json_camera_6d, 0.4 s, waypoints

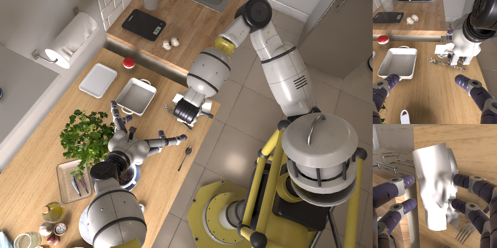R 38 -104 1414, 11 -15 98, -37 91 18, 78, tips 29 -54 234, 29 49 233, -29 50 232, -29 -55 235. L -157 -3 1142, 32 -54 78, 90 43 -8, 202, tips 29 159 208, 29 -164 206, -29 -94 234, -29 59 235. Camera 1295, 11 -39 -91
{"right": {"position": [0.038, -0.104, 1.414], "rotation": [0.921, 0.386, -0.046, -0.372, 0.910, 0.184], "gripper": 0.078, "thumb": [0.029, -0.054, 0.234], "index": [0.029, 0.049, 0.233], "middle": [-0.029, 0.050, 0.232], "ring": [-0.029, -0.055, 0.235]}, "left": {"position": [-0.157, -0.003, 1.142], "rotation": [0.298, -0.723, -0.623, 0.898, 0.434, -0.075], "gripper": 0.202, "thumb": [0.029, 0.159, 0.208], "index": [0.029, -0.164, 0.206], "middle": [-0.029, -0.094, 0.234], "ring": [-0.029, 0.059, 0.235]}}

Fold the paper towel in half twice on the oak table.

{"right": {"position": [0.037, -0.100, 1.421], "rotation": [0.922, 0.384, -0.049, -0.369, 0.909, 0.193], "gripper": 0.106, "thumb": [0.029, -0.055, 0.234], "index": [0.029, 0.077, 0.236], "middle": [-0.029, 0.078, 0.236], "ring": [-0.029, -0.055, 0.235]}, "left": {"position": [-0.158, -0.003, 1.142], "rotation": [0.297, -0.724, -0.623, 0.898, 0.434, -0.076], "gripper": 0.202, "thumb": [0.029, 0.159, 0.208], "index": [0.029, -0.165, 0.206], "middle": [-0.029, -0.094, 0.234], "ring": [-0.029, 0.059, 0.235]}}
